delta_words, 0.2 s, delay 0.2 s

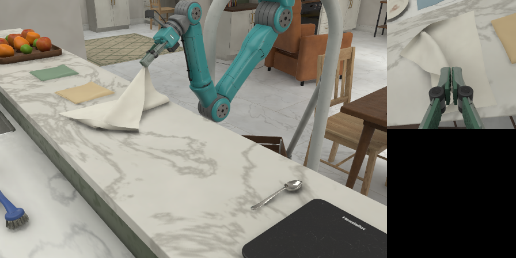R -152 302 1110, -58 57 -59, -57 24 79, 2. Camera 1479, 0 44 90, 100 0 0

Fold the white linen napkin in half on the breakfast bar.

R left 7 down 52 away 48 tipaway 1 tipright 3 close 1
